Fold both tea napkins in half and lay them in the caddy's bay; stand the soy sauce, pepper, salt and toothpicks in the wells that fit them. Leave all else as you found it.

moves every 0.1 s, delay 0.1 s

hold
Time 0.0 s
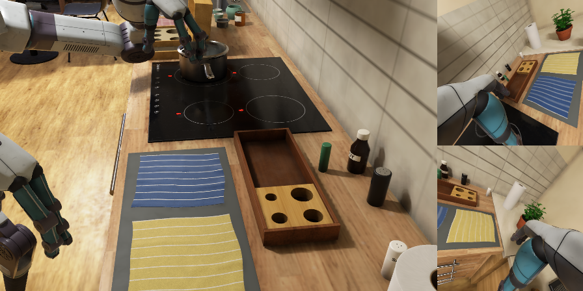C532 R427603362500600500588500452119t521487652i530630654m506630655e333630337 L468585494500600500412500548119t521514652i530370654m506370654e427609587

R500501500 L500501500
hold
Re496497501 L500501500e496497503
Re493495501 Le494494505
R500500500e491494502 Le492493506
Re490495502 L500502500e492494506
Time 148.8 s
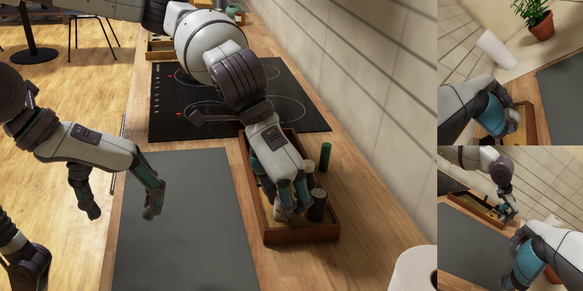C532 R459608376510600501599490504068t521513654i530602655m506602654e353594294 L528626399518598509447502585020t522466653i530424654m506428654e462567523

L500500500
hold
hold
hold
hold
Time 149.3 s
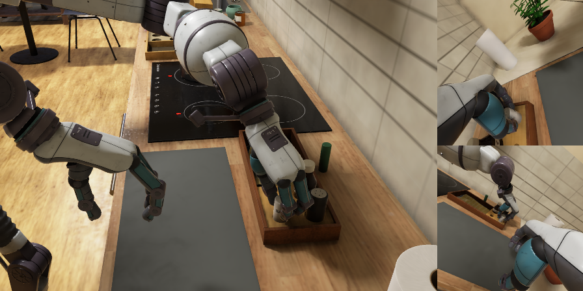C532 R459608376510600501599490504068t521513654i530602655m506602654e353594294 L528626399518598509447502585020t522466653i530424654m506428654e463567523

hold
Lt501491498i499505499m500503499
Lt500499500i500501500m500501500
Lt500501500i500499500m500499500
hold
Lt500501500i500499500m500499500
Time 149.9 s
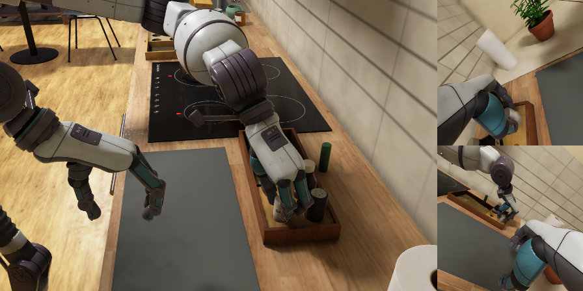C532 R459608376510600501599490504068t521513654i530602654m506602654e353594294 L528626399518598509447502585023t522468653i530422654m505426655e462567523

Li500499500m500499500
Lt500504500i500496500m500496500
Lt500508500i500491500m500488500
Lt500509500i500489500m500484500
Lt500505500
Lt500501500m500494500
Lt500498500i499499500
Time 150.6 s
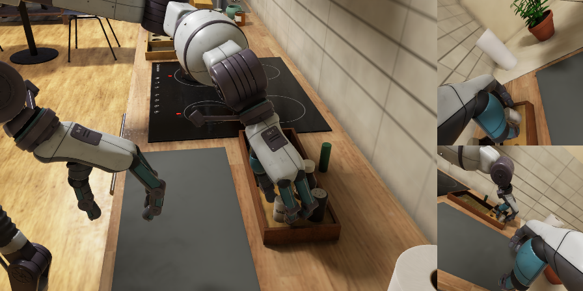C532 R459608376510600501599490504068t521513654i530602654m506602654e353594294 L528626399518598509447502585045t521476654i530410654m505410655e462567523

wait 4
L500499500
L500497500
L500494500
L500490500
L500487500
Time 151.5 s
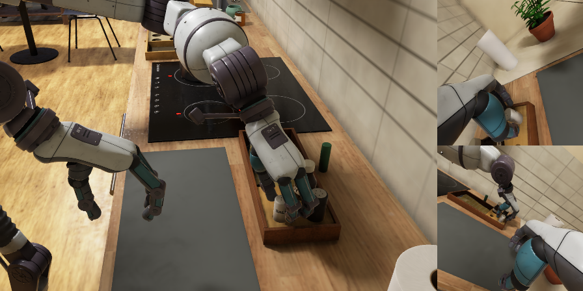C532 R459608376510600501599490504068t521513654i530602655m506602654e353594294 L528625399518598509447502585044t521474654i530410654m505410655e463567523

L500485500
L500483501
L501479501
L501480501
L500488500
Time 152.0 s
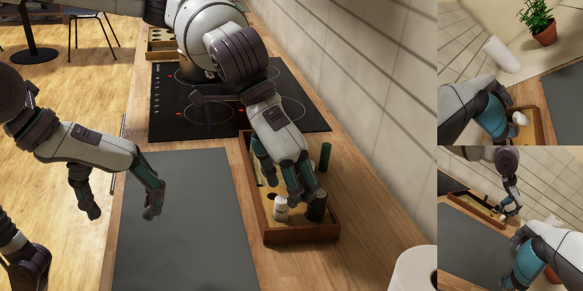C532 R459608376510600501599490504068t521513654i530602655m506602654e353594294 L528615399519598509447502585044t521474654i530410654m505410655e463563523

hold
hold
hold
L501493507500502500500
L502487514500503501500e499490513
L504486523500504501500e498488520
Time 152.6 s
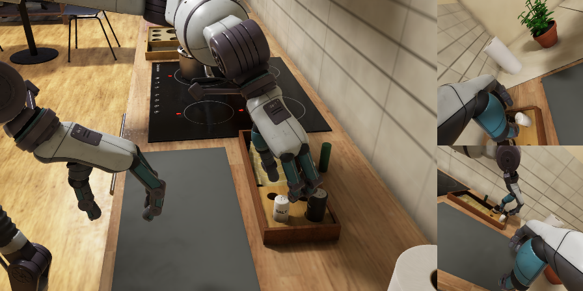C532 R459608376510600501599490504068t521513654i530602654m506602654e353594294 L528613400518598509448502585044t521474654i530410654m505410655e464562524

L505491528500505502500
L505496532500506503500
L505495533499506503500
L506496533499506503500
L507497533500506503500
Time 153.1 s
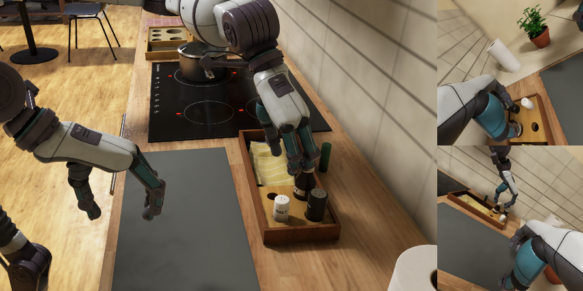C532 R459608376510600501599490504068t521513654i530602654m506602654e353594294 L530608414516598507456501590044t521474654i530410654m505410655e461558536

L510498531500506503500
L512500529500507503500e495497514
L516502526499507504500e497498508
L521503525499507504500
L523506523499507504500
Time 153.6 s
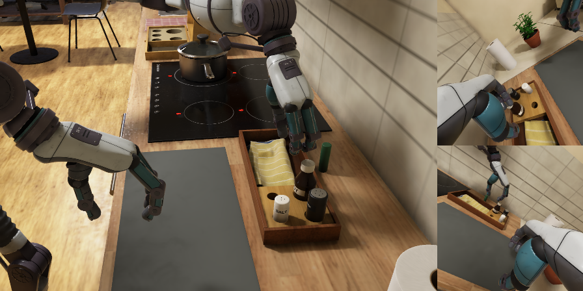C532 R459608376510600501599490504068t521513654i530602655m506602654e353594294 L535607430512599504467500594044t521474654i530410654m505410655e458557545

L524506522500507504500
L525505522500507504500
L525506523499506504500
L523508521499506504500
L522508519500506504500
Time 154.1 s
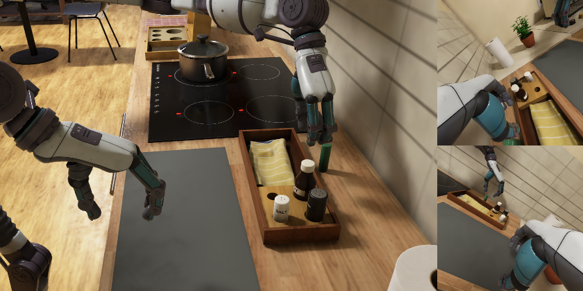C532 R459608376510600501599490504068t521513654i530602654m506602654e353594294 L548610442505600501479500598044t521474654i530410654m505410655e459560541

L519511515500505503500
L515516511500503502500
L512519508501502501500e503503487
L509518505e502502489
L507517503e501504492
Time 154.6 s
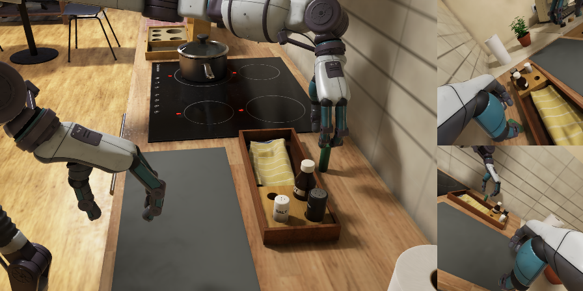C532 R459608376510600501599490504068t521513654i530602655m506602654e353594294 L556617449500600500487500599044t521474654i530410654m505410655e461562533

L505517501e500506493
L504515501
L504511501
L502508501
L501506500
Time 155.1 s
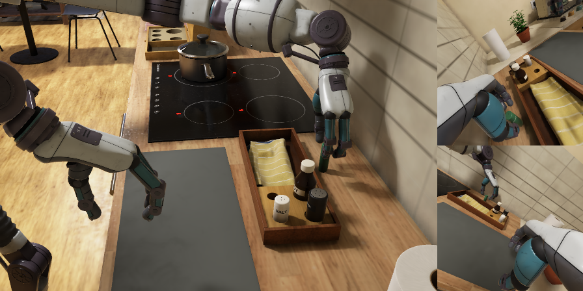C532 R459608376510600501599490504068t521513654i530602654m506602654e353594294 L559625450500600500488500599044t521474654i530410654m505410655e462565528

L501502499
hold
hold
R500500500
Lt500497500i500501500m500502500
L500500500t500494500i500505500m500505500
